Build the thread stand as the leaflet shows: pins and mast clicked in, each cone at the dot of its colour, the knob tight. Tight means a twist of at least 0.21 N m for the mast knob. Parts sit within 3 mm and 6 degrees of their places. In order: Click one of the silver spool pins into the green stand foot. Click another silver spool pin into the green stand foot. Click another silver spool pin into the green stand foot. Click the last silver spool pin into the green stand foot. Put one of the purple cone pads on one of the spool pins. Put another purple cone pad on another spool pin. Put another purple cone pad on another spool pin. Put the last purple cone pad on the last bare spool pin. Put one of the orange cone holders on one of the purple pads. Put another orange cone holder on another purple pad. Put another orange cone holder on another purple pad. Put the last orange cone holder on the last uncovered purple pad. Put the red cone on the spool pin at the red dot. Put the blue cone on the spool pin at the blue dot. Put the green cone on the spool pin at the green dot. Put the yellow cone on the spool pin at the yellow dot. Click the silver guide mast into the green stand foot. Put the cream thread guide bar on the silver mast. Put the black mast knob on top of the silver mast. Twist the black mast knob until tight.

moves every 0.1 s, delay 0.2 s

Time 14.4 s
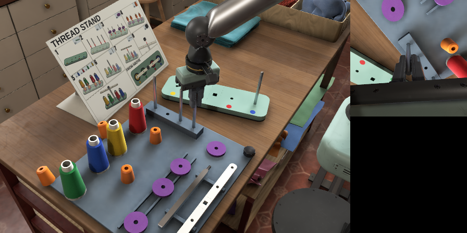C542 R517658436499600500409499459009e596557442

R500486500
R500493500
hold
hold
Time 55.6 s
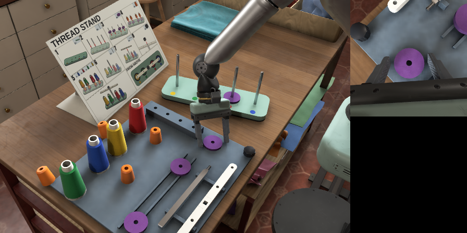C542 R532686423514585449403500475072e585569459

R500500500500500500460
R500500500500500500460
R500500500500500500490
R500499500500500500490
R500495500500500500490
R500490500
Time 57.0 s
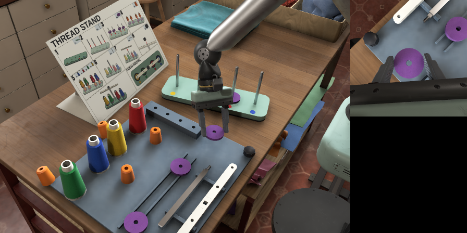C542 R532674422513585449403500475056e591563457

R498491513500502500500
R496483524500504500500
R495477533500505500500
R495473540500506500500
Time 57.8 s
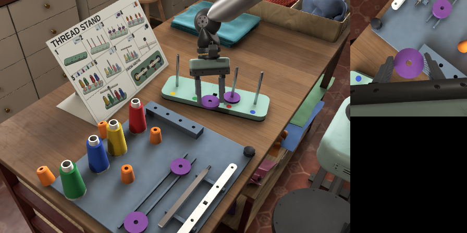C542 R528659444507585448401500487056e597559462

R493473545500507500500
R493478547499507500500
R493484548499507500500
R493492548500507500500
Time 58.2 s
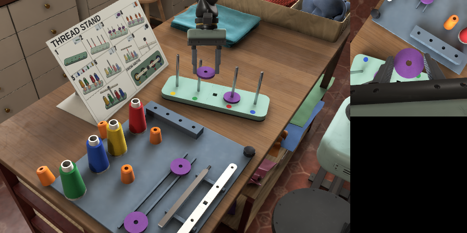C542 R525647463502585447400500497056e601558467

R494499544500507500500
R495502533500505500500
R497502520500503500500
R499501508
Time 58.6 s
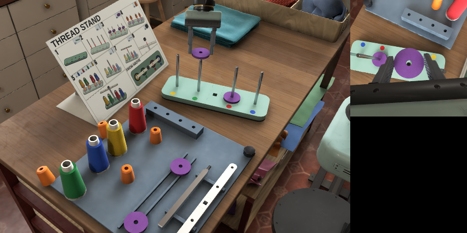C542 R522644483496584447400501508056e599562475

hold
R500500500
hold
R498500500
R493500501
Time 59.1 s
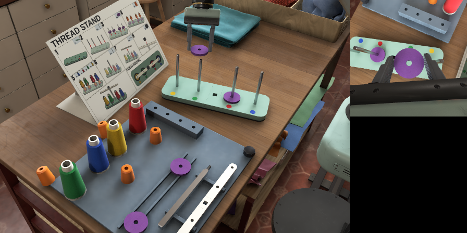C542 R521645487496584447400501509056e599564478

R487500501
R478500502
R471501504
R469502504501501501500
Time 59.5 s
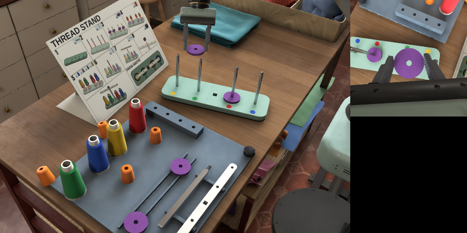C542 R517644487496585447400501509056e597566478

R473502503
R484504502
R492509501
R497509500
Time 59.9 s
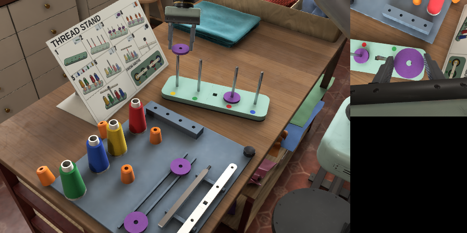C542 R505645488495585448400500510056e588576480

R499510500
R501512500
R501514500
R500519500
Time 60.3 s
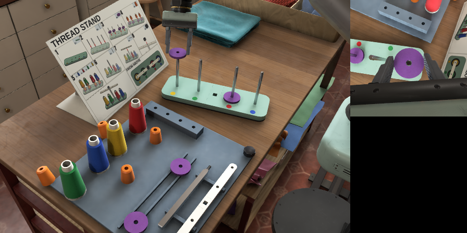C542 R504650489494585447401500510056e586579481

R500525500
R499534500
R499539500
R500540500
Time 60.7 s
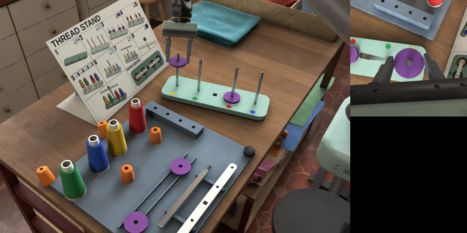C542 R504659488495585447401500510056e585582481

R500537500
R500530501
R500522500
R500514500
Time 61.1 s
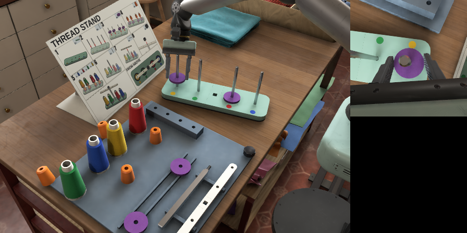C542 R504676488495585447401500510056e581588483

R500509500
R500504500
R500502500
hold
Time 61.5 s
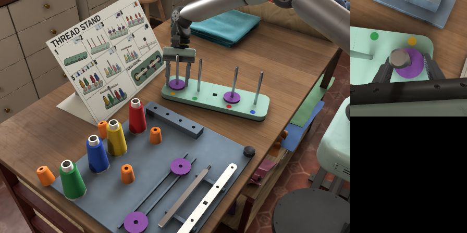C542 R504682489495585447401500510056e580592484

hold
R500500500500500500516
hold
hold
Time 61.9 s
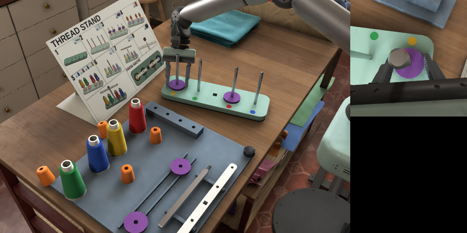C542 R504682489495585447401500510056e580592484

hold
R500499500
R500493500
R500485500
R500471500
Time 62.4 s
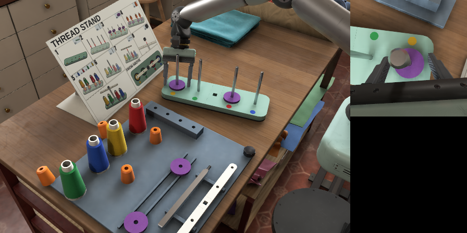C542 R504682489495585447401500510072e580592484

R500458500
R500450500
R500448499
R500452494
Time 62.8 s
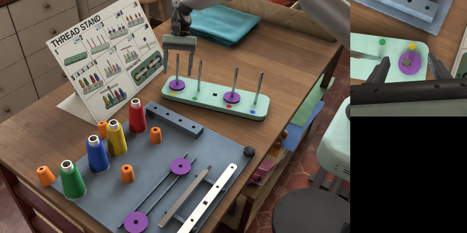C542 R504667489494585448401500510072e582586483

R500459489500499500500
R500473479500498500500
R501487470499498500500
R501500460499498500500
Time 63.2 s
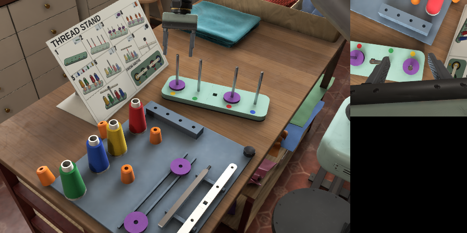C542 R504647485495585448400499509072e586578479

R501509452500497499500
R500515448500497500500
R500517448500497500500
R501517449500497500500
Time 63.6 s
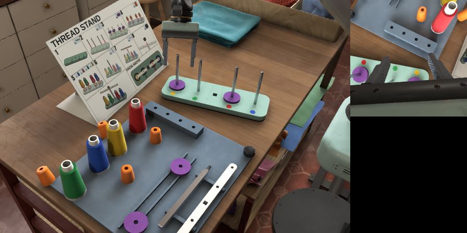C542 R504648466497585447400500506072e588571472

R501517448500497500500
R501516449500497500500
R501516449500497500500
R500517449500498500500
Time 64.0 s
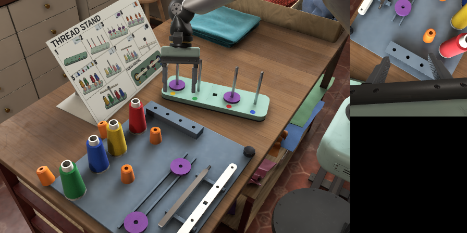C542 R505656444499585447400500501072e587569463

R501517449500498500500
R501517449500497500500
R500517449500497500500
R500516452500497500500
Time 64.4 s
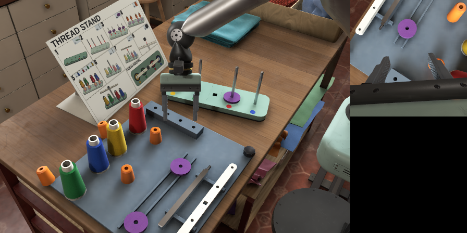C542 R506664421502585447400500497072e584569455

R501514456
R501510468500499501500
R501507481500499501500
R500503492
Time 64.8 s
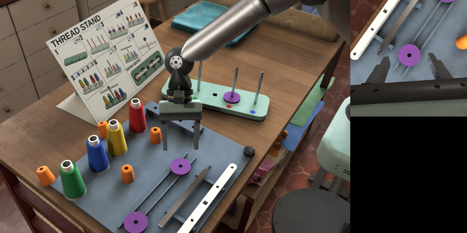C542 R507670401504585447400500493072e581572446

hold
hold
hold
R500507500
R500515499
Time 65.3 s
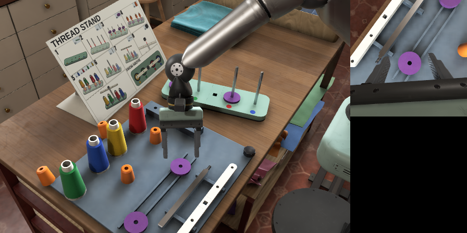C542 R507671397503585447400500493072e580573443

R500522499
R500525500
R500520500
R500512500
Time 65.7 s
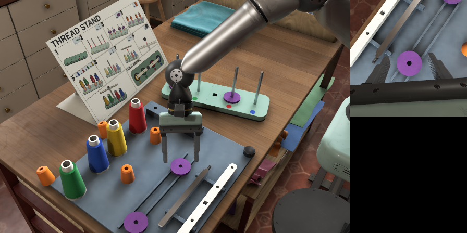C542 R507677397504585447400500493072e578576444

R500506500
R500503500
R500501500
R500500500500499499460
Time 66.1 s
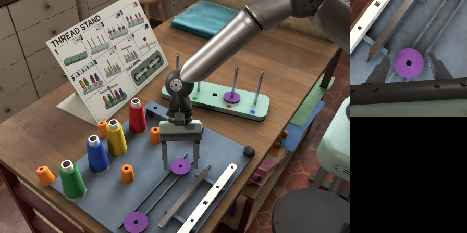C542 R507683397504585447400500493072e576579444

R500500500500499499460
R500501500500500500460
R500500500500501500490
R500499500500500500490
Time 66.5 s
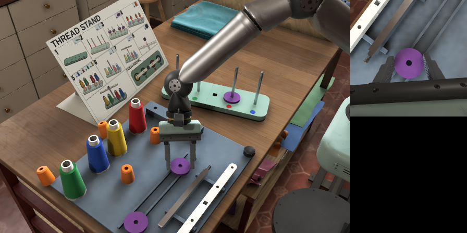C542 R507684397505585447400501492055e575580444

R500495500500500500490
R500489500
R500481500
R500476500
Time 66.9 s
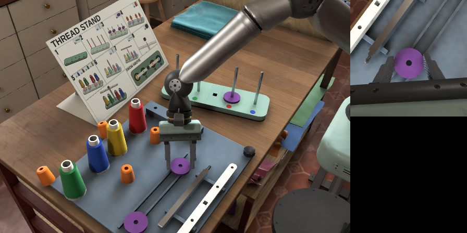C542 R507683397504585447400500492055e576579444

R500480500
R500486500
hold
R500498500
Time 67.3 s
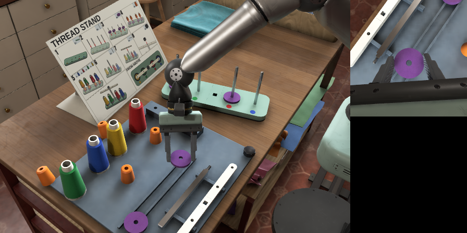C542 R507674397504585447400500493055e579575443

hold
hold
R502497505500502500500
R504492511500504500500
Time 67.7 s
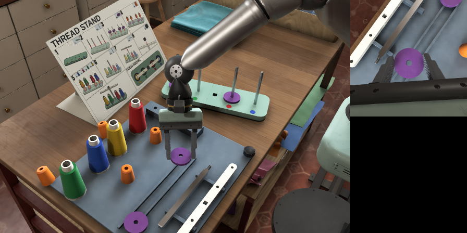C542 R507672397504585447400500493055e579574443

R508485522500508500500
R512480531500512500500
R514476538500514500500
R516476541500516500500
